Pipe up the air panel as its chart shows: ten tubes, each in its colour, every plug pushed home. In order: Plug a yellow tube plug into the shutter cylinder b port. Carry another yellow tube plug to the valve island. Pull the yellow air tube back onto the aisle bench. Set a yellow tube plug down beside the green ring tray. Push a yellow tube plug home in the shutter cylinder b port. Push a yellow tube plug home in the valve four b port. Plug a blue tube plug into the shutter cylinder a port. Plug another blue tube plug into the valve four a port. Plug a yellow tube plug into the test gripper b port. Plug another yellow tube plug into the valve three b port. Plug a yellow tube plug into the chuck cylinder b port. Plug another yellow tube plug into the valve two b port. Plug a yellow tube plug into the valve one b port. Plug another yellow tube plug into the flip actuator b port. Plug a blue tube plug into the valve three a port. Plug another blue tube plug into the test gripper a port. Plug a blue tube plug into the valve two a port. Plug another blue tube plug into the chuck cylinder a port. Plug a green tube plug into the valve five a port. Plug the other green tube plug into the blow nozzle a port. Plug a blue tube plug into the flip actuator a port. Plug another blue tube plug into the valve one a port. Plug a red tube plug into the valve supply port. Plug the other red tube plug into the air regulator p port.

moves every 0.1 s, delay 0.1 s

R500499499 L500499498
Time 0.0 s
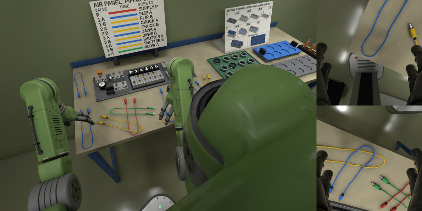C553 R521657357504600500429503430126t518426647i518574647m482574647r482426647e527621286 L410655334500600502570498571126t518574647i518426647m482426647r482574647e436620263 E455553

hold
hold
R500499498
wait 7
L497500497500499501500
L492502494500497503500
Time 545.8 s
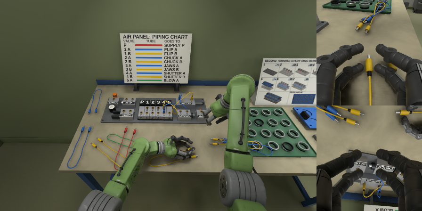C546 R565647366496597523403502475022t519481647i518519647m482519646r482481647e558621283 L542680348594529516517498401018t518517647i518483647m482483646r482517646e461632271 E500546

Lr500500501
hold
L498500499
hold
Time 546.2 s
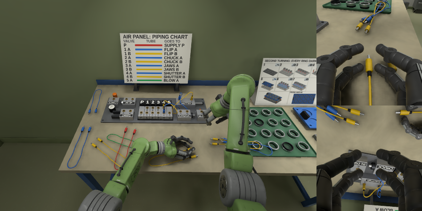C546 R565647366496597523403502475022t519481647i518519647m482519646r482481647e558621283 L542680348594530516517498401018t518517647i518483647m482483646r482517647e461632271 E500546

Lm500499501
hold
hold
Lt500495500i500505500m500505500r500494500
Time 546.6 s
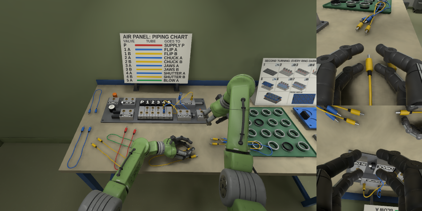C546 R565647366496597523403502475022t519481647i518519647m482519646r482481647e558621283 L542680348594529516517498402018t518517647i518483647m482483647r482517647e461632271 E500546

Lm500506500
Lt500495500i500505500m500506499r500493499
Lt500495500i500505500m500507499r500493499
Lt500495500i500505500m500502499r500498499
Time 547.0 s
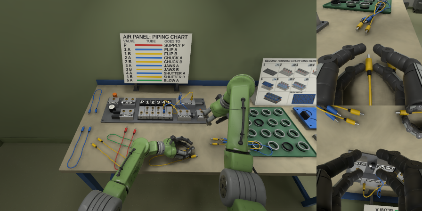C546 R565647366496597523403502475022t519481647i518519647m482519646r482481647e558621283 L542680348594529516517498402009t518512647i518488647m482487647r482514647e461632271 E500546

Lt500495500i500505500
Lt500495500i500505500
Lt500498499i500504498m500507498r500492498
Lt500497498i500506497m500509497r500490497
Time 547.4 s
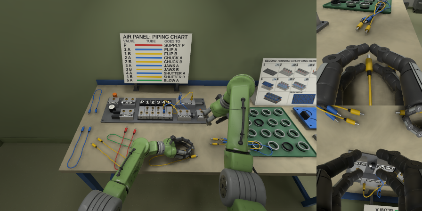C546 R565647366496597523403502475022t519481647i518519647m482519646r482481647e558621283 L542680348594529516517498402000t518507647i518493647m482487647r482513647e461632271 E500546

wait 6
L500499499
hold
L500498499
L499497499
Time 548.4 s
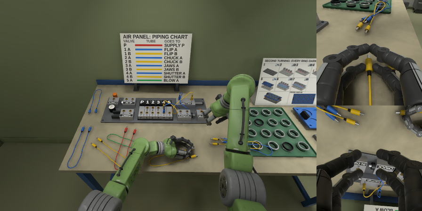C546 R565647366496597523403502475022t519481647i518519647m482519646r482481647e558621283 L542680348594530516517498402000t518506646i518494646m482488647r482512647e461632271 E500546

L499496499
L499496499
L500496499
L500495499
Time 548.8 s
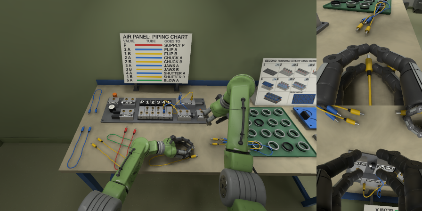C546 R565647366496597523403502475022t519481647i518519647m482519646r482481647e558621283 L542679347594530516517498402000t518506646i518494646m482488647r482512647e461632271 E500546

L499492499501500499500
L499490499
L499487500
L499485500500500498500
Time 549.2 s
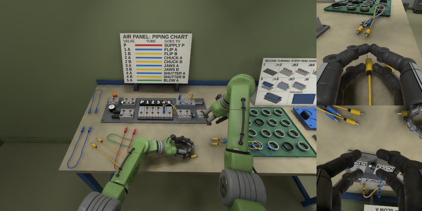C546 R565647366496597523403502475022t519481647i518519647m482519646r482481647e558621283 L542676347594529516517499402000t518506646i518494646m482488647r482512647e461631270 E500546

L498484500500499497500
L498482501501499496500
L497479501501500494500
L496478501501500493500
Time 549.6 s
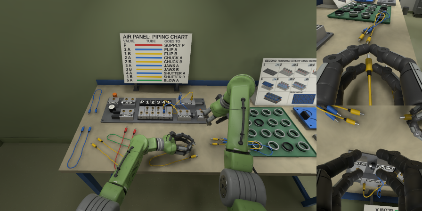C546 R565647366496597523403502475022t519481647i518519647m482519646r482481647e558621283 L541669348595525517518499402000t518506646i518494646m482488647r482512647e460631268 E500546

L495476502502499492500
L494475502502499491500
L493475502502499489500
L493473503503499488500
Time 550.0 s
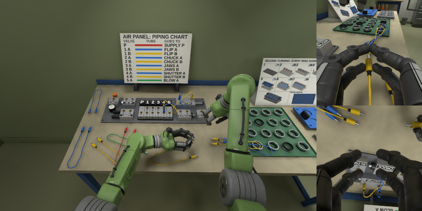C546 R565647366496597523403502475022t519481647i518519647m482519646r482481647e558621283 L539660349597515519519499402000t518506646i518494646m482488647r482512647e459631267 E500546

L493472503504500487500
L493470504503500486500
L493469504503499486500
L492469505503499486500
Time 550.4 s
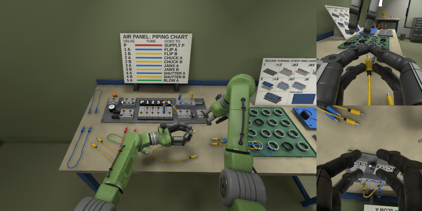C546 R565647366496597523403502475022t519481647i518519647m482519646r482481647e558621283 L536648351598496520520499402000t518506646i518494646m482488647r482512647e458632267 E500546

L492468504503499487500
L493467505504499487500e500497506
L493466505504499487500
L493465505504499487500
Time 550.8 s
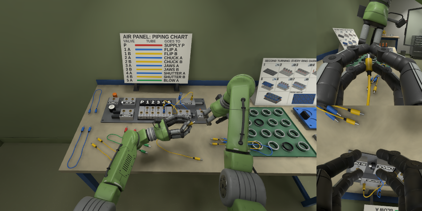C546 R565647366496597523403502475022t519481647i518519647m482519646r482481647e558621283 L533634353595477521521500402000t518506646i518494646m482488647r482512647e458632268 E500546

L493466505504499488500
L494466505504499488500
L493466505504498488500
L493467505504498488500
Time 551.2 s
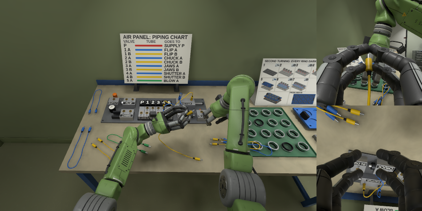C546 R565647366496597523403502475022t519481647i518519647m482519646r482481647e558621283 L529620356589460520523501403000t518506646i518494646m482488647r482512647e458632270 E500546

L493467506504499489500
L493468507504499489500
L493470506504498490500
L493471506504498491500
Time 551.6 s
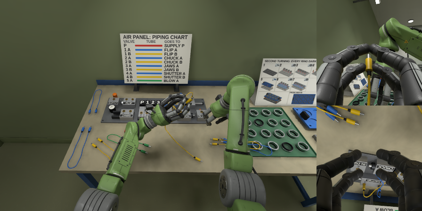C546 R565647366496597523403502475022t519481647i518519647m482519646r482481647e558621283 L526607359581445519525503403000t518506646i518494646m482488647r482512647e459631273 E500546

L493471506504499491500e504493511
L494472506503499491500
L494473506503499492500
L494475506503499493500
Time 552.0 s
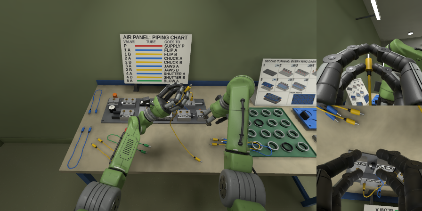C546 R565648365496597523403502475022t519481647i518519647m482519646r482481647e558621283 L523596361573434518527505404000t518506646i518494646m482488647r482512647e460630277 E500546

L494476505503499494500
L494478505502499494500
L495480505502499494500
L496482505502499495500
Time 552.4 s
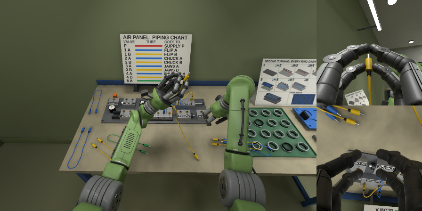C546 R565648365496597523403502475022t519481647i518519647m482519646r482481647e558621283 L520586364567427516529506404000t518506646i518494646m482488647r482512647e462628281 E500546

L496484505502500496500
L496486504501500497500
L496489503501499497500
L497491501
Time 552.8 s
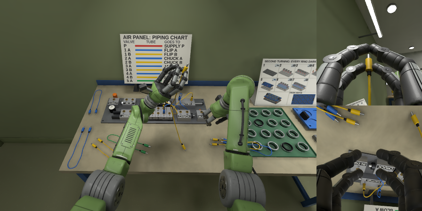C546 R565648365496597523403502475022t519481647i518519647m482519646r482481647e558621283 L519579367562423514530506405000t518506646i518494646m482488647r482512647e463627284 E500546

L498493500
L498494500500500499500
L498496500
L499497500501500499500
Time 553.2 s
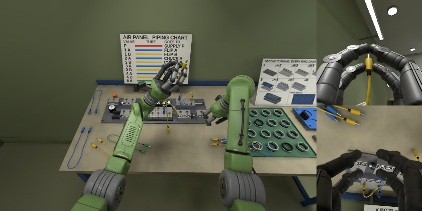C546 R565648365496597523403502475022t519481647i518519647m482519646r482481647e558621283 L518577368560422514530506405000t518506646i518494646m482488647r482512647e463628285 E500546

hold
L499498499
hold
L499498498500500499500
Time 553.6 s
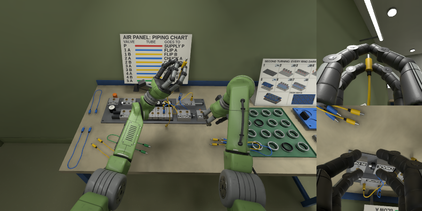C546 R565648365496597523403502475022t519481647i518519647m482519646r482481647e558621283 L518576368560421514530507405000t518506646i518494646m482488647r482512647e463629286 E500546

L499499499
hold
L499499499
hold
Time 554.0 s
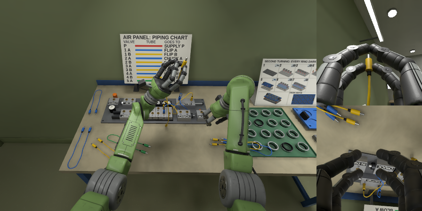C546 R565648365496597523403502475022t519481647i518519647m482519646r482481647e558621283 L518576368559420514530506405000t518506646i518494646m482488647r482512647e463630286 E500546

hold
hold
hold
L499499498
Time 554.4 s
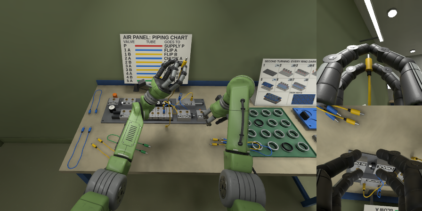C546 R565648365496597523403502475022t519481647i518519647m482519646r482481647e558621283 L518576368559420514531506405000t518506646i518494646m482488647r482512647e463630286 E500546

hold
hold
hold
hold
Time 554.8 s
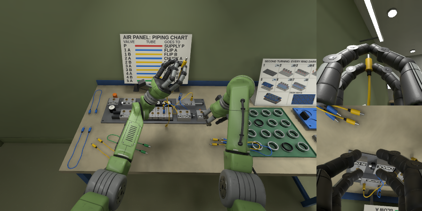C546 R565648365496597523403502475022t519481647i518519647m482519646r482481647e558621283 L518576368559420514531506405000t518506646i518494646m482488647r482512647e463630286 E500546

hold
hold
hold
hold
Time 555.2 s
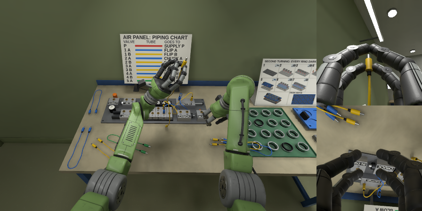C546 R565648365496597523403502475022t519481647i518519647m482519646r482481647e558621283 L518576368559420514531506405000t518506646i518494646m482488647r482512647e463630286 E500546

hold
hold
hold
hold
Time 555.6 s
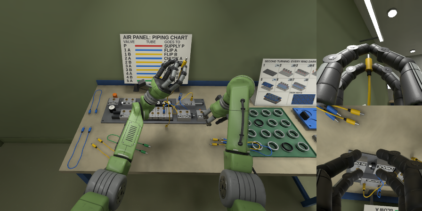C546 R565648365496597523403502475022t519481647i518519647m482519646r482481647e558621283 L518576368559420514531506405000t518506646i518494646m482488647r482512647e463630286 E500546

hold
R495502496501499500500 L498499499
R490506493e498503497 L497498501e500506503
R484512491501498500500 L497498501
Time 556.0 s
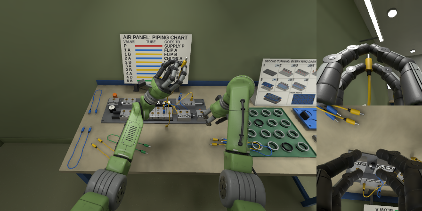C546 R565648365496597524403502475022t519481647i518519647m482519646r482481647e558622282 L518576368559420514531506405000t518506646i518494646m482488647r482512647e463630286 E500546

R480515490501497500500 L497498501
R478517491502497500500 L496497501
R477518492502497500500 L496498501
R476518493 L497498501
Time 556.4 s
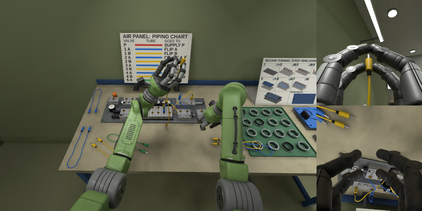C546 R558653362496597525404503472022t519481647i518519647m482519646r482481647e555625277 L517574369559420514531506405000t518506646i518494646m482488647r482512647e463630287 E500546

R476518495501498501500 L497498502
R477518496501498501500 L497498502
R477518497501498501500 L497498502
R476519497501498501500 L497498501
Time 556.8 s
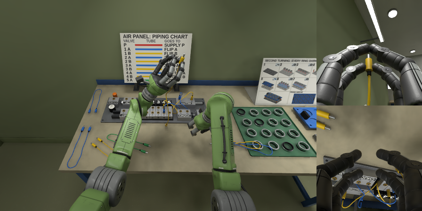C546 R547662360494596527405503469022t519481647i518519647m482519646r482481647e551631271 L515573371559420514530506405000t518506646i518494646m482488647r482512647e463630289 E500546

R477518497 L497498501
R477518498501499500500 L497498501
R477518499 L497498501
R477518501 L497498501
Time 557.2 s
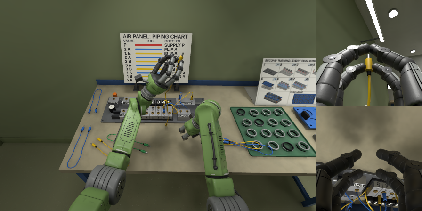C546 R538669360493596527406503467022t519481647i518519647m482519646r482481647e549634269 L515573372559420514531506405000t518506646i518494646m482488647r482512647e462629289 E500546

R478518503 L497497501
R478517505 L497497502
R480515506 L498498502
R484512506 L498498501
